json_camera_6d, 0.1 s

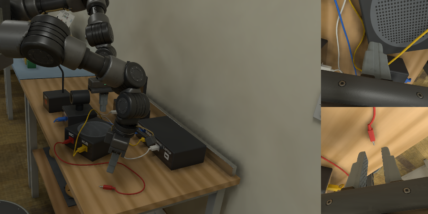R -147 177 967, -34 87 36, -3 38 -93, 24. L -223 4 1246, -11 92 38, -87 10 -49, 0. Base. Camera 635, 12 -92 -38
{"right": {"position": [-0.147, 0.177, 0.967], "rotation": [0.942, 0.322, 0.099, -0.031, 0.376, -0.926], "gripper": 0.024}, "left": {"position": [-0.223, 0.004, 1.246], "rotation": [0.486, 0.386, -0.784, -0.866, 0.096, -0.490], "gripper": 0.000}, "base": [0.000, 0.000, 0.000]}

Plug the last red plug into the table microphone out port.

{"right": {"position": [-0.148, 0.185, 0.973], "rotation": [0.942, 0.322, 0.099, -0.031, 0.376, -0.926], "gripper": 0.024}, "left": {"position": [-0.223, 0.004, 1.246], "rotation": [0.486, 0.386, -0.784, -0.866, 0.096, -0.490], "gripper": 0.000}, "base": [0.000, 0.000, 0.000]}
